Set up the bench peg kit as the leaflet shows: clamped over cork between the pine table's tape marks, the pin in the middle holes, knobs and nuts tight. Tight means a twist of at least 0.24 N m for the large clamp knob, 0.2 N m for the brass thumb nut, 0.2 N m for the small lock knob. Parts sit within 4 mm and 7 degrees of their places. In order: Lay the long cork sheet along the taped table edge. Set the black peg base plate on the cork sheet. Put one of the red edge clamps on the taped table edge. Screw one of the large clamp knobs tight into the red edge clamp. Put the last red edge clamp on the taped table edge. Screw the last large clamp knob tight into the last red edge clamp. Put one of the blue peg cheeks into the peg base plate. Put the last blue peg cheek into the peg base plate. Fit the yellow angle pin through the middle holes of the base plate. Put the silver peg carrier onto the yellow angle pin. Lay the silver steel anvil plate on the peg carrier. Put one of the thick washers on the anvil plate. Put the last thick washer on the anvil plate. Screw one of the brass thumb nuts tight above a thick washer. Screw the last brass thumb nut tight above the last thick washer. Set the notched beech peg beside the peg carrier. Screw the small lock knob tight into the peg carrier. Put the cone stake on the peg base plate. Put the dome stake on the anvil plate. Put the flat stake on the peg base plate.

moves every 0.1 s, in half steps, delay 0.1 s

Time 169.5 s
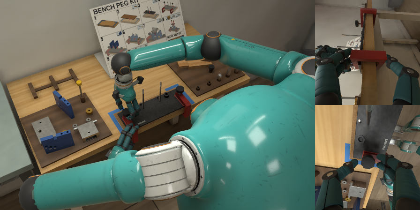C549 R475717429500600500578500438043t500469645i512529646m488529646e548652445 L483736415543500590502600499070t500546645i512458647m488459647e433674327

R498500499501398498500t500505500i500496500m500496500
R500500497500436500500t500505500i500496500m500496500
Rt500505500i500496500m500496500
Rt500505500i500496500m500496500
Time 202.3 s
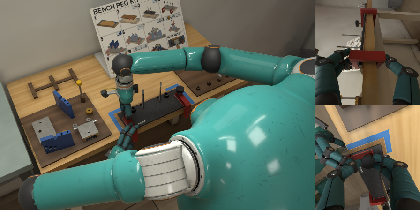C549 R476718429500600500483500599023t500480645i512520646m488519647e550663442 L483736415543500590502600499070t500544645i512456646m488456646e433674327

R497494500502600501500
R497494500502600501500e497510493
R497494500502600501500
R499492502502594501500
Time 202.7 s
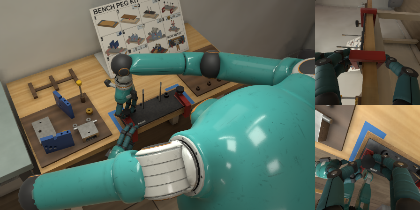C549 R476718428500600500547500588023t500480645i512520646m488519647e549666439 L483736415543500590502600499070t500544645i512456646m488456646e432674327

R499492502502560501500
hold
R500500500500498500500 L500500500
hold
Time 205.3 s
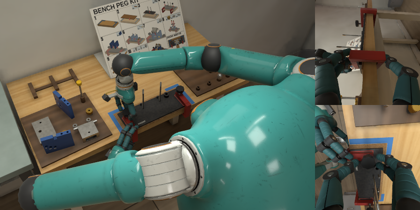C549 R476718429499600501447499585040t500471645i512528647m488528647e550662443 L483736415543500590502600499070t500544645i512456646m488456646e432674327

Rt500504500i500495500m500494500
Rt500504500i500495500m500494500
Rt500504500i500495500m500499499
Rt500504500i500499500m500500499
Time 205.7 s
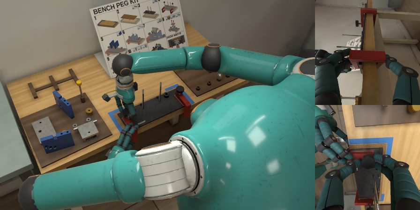C549 R476718429499600501447499585028t500476645i512522647m488521647e550662443 L483736415543500590502600499070t500544645i512456646m488456646e432674327

Rt500506498i500495498m500493498
Rt500517494i500486495m500483495
Rt500522491i500481493m500479493
Rt500521491
Rt500523490i500481493m500480493
hold
Rt500524489i500480492m500479492
hold
Rt500525488i500479492
Rm500478491
Rt500526488i500478492m500477491
R501498498500504500500t500527487i500478491
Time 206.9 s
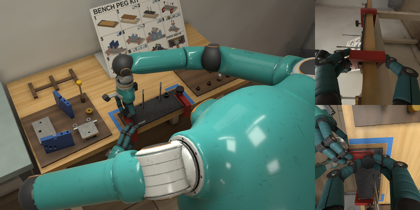C549 R476718429499600501447499585023t500479645i512520646m488519647e550662443 L483736415543500590502600499070t500544645i512456646m488456646e432674327

R501498498500518500500i500477491
R500498500500534500500t500529486i500476490m500475490
R500498500499542502500t500530485i500475490m500474489
R500498500499544502500i500475489
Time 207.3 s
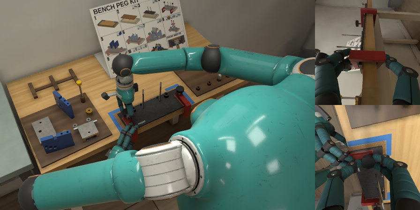C549 R476718429499600501458499591023t500479645i512520646m488519647e550663443 L483736415543500590502600499070t500544645i512456646m488456646e432674327

R500498500500546500500e500500497
R500498500500544500500
R500498500500530500500
R500498500500516500500
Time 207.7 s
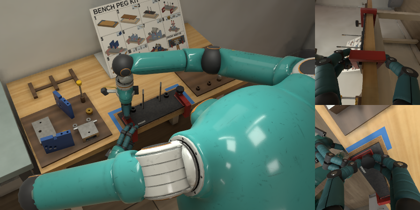C549 R476718429499600501492499600023t500479645i512520646m488519646e550664442 L483736415543500590502600499070t500544645i512456646m488456646e432674327

R500498500500510500500
R500498500500508500500
R500498500500508500500
R500498500500510500500
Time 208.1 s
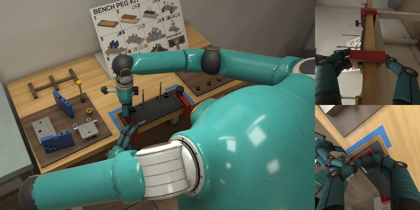C549 R476718429499600501498499600022t500479645i512520646m488519646e550664442 L483736415543500590502600499070t500544645i512456646m488456646e432674327

R500498500500514500500
R500498500500520500500
R500498500499522502500
R500498500499520502500
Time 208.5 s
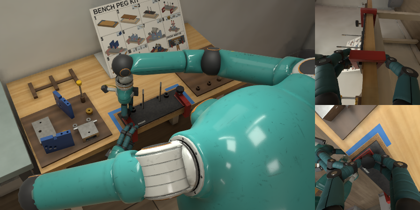C549 R476718429500600501506499600023t500479645i512520646m488519646e550664441 L483736415543500590502600499070t500544645i512456646m488456646e432674327

R500498500500516500500
R500498500500512500500
R500498500500510500500
R500500500500498500500
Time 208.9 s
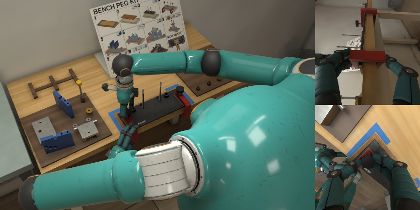C549 R476718429499600501517500599023t500479645i512519646m488519646e550665441 L483736415543500590502600499070t500544645i512456646m488456646e432674327

hold
hold
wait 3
R500500500500504500500
R500500500500512500500
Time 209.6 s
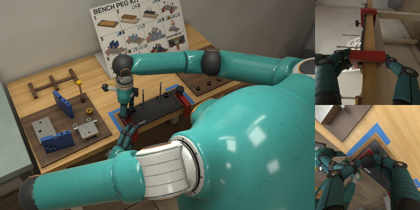C549 R476718429499600501515499599022t500479645i512520646m488519646e550665441 L483736415543500590502600499070t500544645i512456646m488456646e432674327

R500500500500518500500
R502500501498520499500
R503500500498522499500 Lt500476495i500518499m500519498
R503500500500522500500
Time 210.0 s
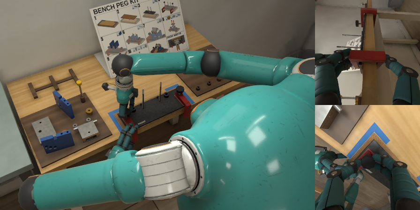C549 R476718429499600500524500597022t500479645i512519646m488519647e550666441 L483736415543500590502600499070t500544645i512456646m488456646e432674327

R504500498500522500500
R504500498500522500500t500530484i500478490
R504500498500520500500
R506500499500514500500
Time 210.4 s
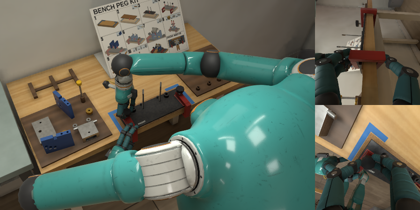C549 R475718429499600501537500593022t500479645i512517646m488520647e550666440 L482736415543500590502600499070t500544645i512456646m488456646e432674327

R507500497
hold
hold
R501500498500500500500
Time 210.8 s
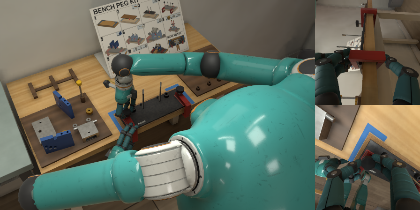C549 R475718429499600501541500591022t500480645i512517646m488521647e550667440 L482736415543500590502600499070t500544645i512456646m488456646e433674327

hold
Ri500479491m500471488
hold
R500500500500500500500
hold
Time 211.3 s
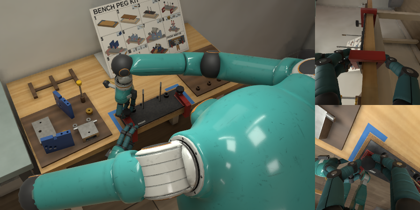C549 R475718429499600501539499592022t500480644i512517646m488521647e549666440 L482736415543500590502600499070t500544645i512456646m488456646e433674327

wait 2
Rt500522490i500485494m500479492 Lt500483498i500513500m500513500
Rt500507498i500495499m500494499 Lt500495500i500504500m500504500
Rt500499500i500501500m500501500 Lt500501500i500499500m500499500
Rt500498500i500502500m500502500 Lt500502500i500498500m500498500
Rt500497500i500503500m500503500 Lt500503500i500497500m500497500
Rt500496500i500505500m500504500 Lt500504500i500496500m500496500
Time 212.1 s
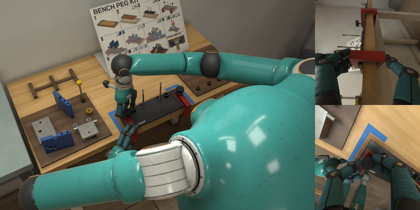C549 R475718429499600501539499592026t500478645i512519647m488523647e549666440 L483736415543500590502600499074t500546645i512455646m488455646e432674327

Rt500490500i500511500m500508499 Lt500511500i500490500m500490500
Rt500493501i500510500m500506500 Lt500509500m500492500
Ri500507500m500504500 Li500494500m500494500
Rm500501500
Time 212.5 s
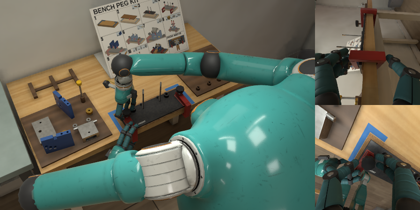C549 R475718429499600501539499592039t500471645i512526647m488528647e549666440 L483736415543500590502600499088t500553645i512448646m488448647e432674327

hold
hold
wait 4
R503476500498506499500 L489500477
R508448499498508499500 L481498454
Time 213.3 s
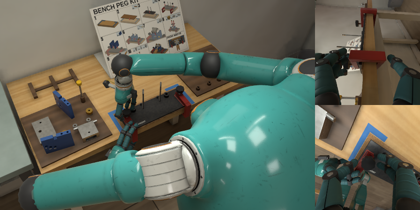C549 R475718429499600501539499592045t500469646i512531647m488530647e549666440 L483736415543500590502600499095t500556645i512445646m488445647e432674327

R510426503 L484482442
R513416509500498500500t500496500i500503500m500504500e502442531 L493462441
R524426522500476500500t500488500i500512500m500512500e516426546 L503436451
R538446532500452497500t500485500i500515500m500515500e532438552 L512416466
